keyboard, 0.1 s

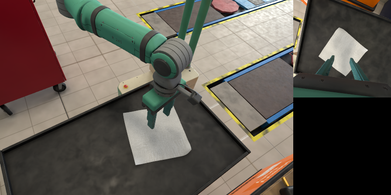R 74 568 323, 0 100 0, -73 1 -69, 64. Camera 1583, 5 81 58, 100 -6 0

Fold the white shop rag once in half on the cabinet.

> a1 f3 s1 q8
